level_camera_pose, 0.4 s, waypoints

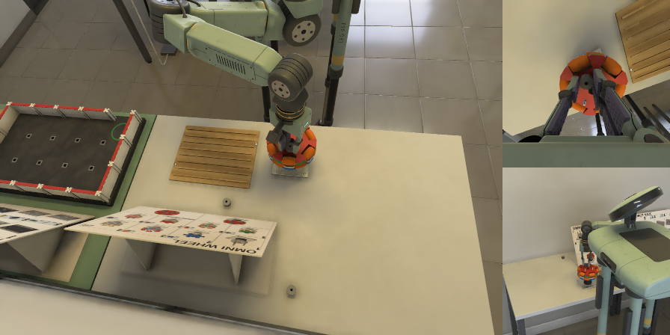R 23 700 441, 0 100 0, -81 0 58, 23. Base. Camera 838, -10 88 47, 99 12 0
R506675360500600500419500558023 B500500500

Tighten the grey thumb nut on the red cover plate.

R506675361500600500501500600000
